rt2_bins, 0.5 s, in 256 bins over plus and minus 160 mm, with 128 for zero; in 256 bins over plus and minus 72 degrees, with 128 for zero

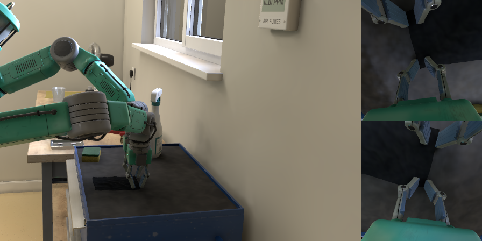R 558 -70 976, 1 13 -99, 100 -2 1, 15. L 561 17 976, -1 -13 -99, -100 3 1, 15. Base. Camera 300 -1352 1506, 29 93 -23, 96 -28 6

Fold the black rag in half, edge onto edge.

0 128 128 123 128 128 127 254 128 128 122 128 128 128 255 128 128 128
